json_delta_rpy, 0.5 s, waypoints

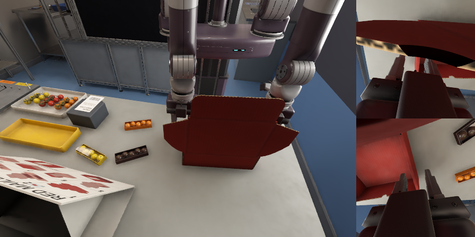R 409 -134 120, -1 1 -100, -4 -100 -1, 42. L 423 134 118, 3 -5 -100, -11 -99 5, 46. Base. Camera 815 -118 527, -73 -5 -68, -8 100 0

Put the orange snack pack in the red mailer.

{"right": {"position": {"x": -49.5, "y": -70.7, "z": -4.9}, "rotation": {"roll": -0.5, "pitch": 0.3, "yaw": -30.0}, "grip": 0.70}, "left": {"position": {"x": 37.1, "y": 59.1, "z": 24.5}, "rotation": {"roll": -6.1, "pitch": -14.2, "yaw": -27.1}, "grip": 0.64}, "base": {"forward": -0.2, "left": 0.1, "turn_left": 0.0}}
